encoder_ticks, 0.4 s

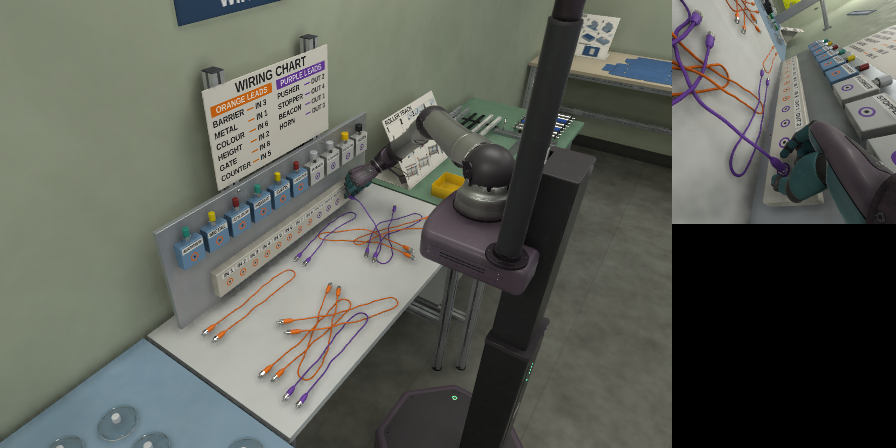R joints 42 96 4 34 -124 -73 20, 635 -263 82, 50 14 -85, 12 97 23, 15, tips 13 25 124, 15 67 125, 6 43 66, -10 42 60, -22 41 53. Torso joints 932. Base. Camera -253 1022 1055, 49 -66 -58, -80 -59 0
2525,3135,2090,2433,639,1216,2272,15,13,25,124,15,67,125,6,43,66,-10,42,60,-22,41,53,932,0,0,2048

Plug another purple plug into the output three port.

2532,3114,2097,2470,633,1224,2259,13,14,27,124,15,66,126,6,43,73,-10,41,65,-22,39,59,932,0,0,2048
